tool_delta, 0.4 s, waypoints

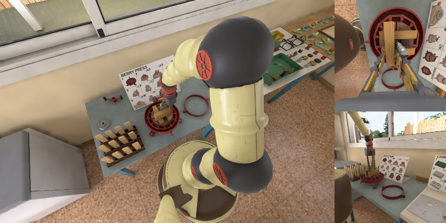R 8 756 420, 0 100 0, -46 0 89, 35. Base. Camera 1706, 0 88 47, 100 0 0

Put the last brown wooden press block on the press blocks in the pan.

R500500417500500500500
